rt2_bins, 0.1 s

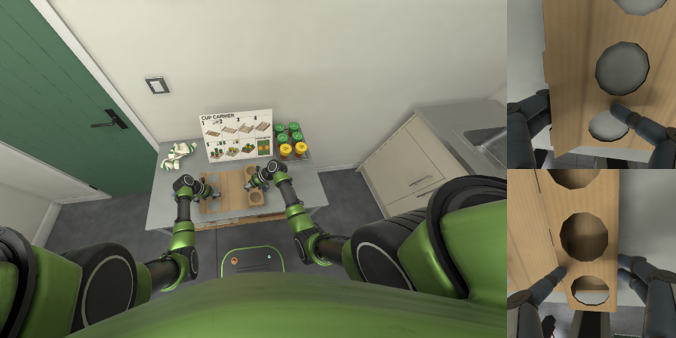R 471 -60 832, 0 12 -99, 5 -99 -12, 71, tips 0 -45 144, 12 43 145, -12 43 145. L 457 217 785, 0 5 -100, 5 -100 -5, 48, tips 0 32 126, 12 -33 132, -12 -34 132. Base. Head -6 60. Camera 95 -8 1717, 50 -5 -86, -10 -99 0

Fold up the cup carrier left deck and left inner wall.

0 128 128 128 128 128 128 141 128 128 128 128 128 128 128 128 128 128 126 130 140 129 128 161 128 128 128 128 128 128 128 128 128 128 128 128 128 128
